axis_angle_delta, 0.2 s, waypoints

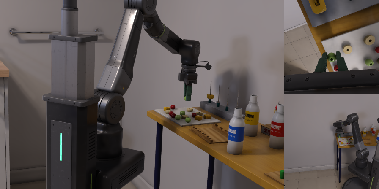R 550 -150 878, 0 0 -100, -81 -59 0, 23. Base. Camera -1405 -838 1352, 88 41 -22, 43 -90 4

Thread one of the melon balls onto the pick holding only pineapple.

position: 2.5 -2.5 7.6; rotation: 0.01 0.01 1.00 7.3; gripper: 1.8
base: 0.1 0.0 0.0
